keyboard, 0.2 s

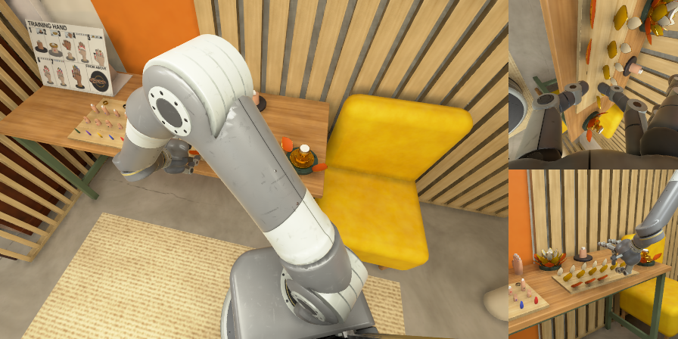R -213 665 522, 31 70 65, 12 -71 70, 15, tips 0 -20 176, 30 124 157, 0 18 178, -30 124 157. Base. Head -10 56. Camera 772, 0 83 56, 100 0 0

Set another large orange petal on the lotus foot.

> a31 f9 s6 i4 q1 j4
